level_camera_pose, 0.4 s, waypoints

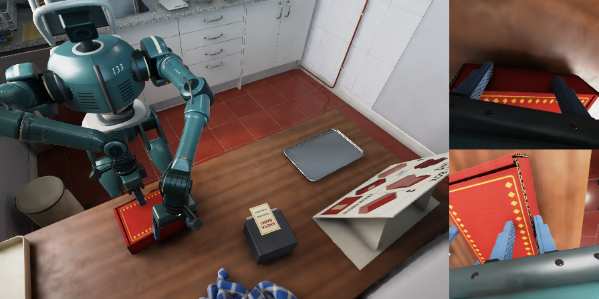R -262 706 420, 13 97 -21, -51 25 83, 29. L -148 727 327, -17 98 -11, -83 -21 -51, 90. Base. Camera 1637, 1 75 66, 100 -1 0
R434677355513597479449525583029 L463682332483598489417479449090 B500500500

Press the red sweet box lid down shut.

R434676356513597478449526582046 L463682332482598489416479449090
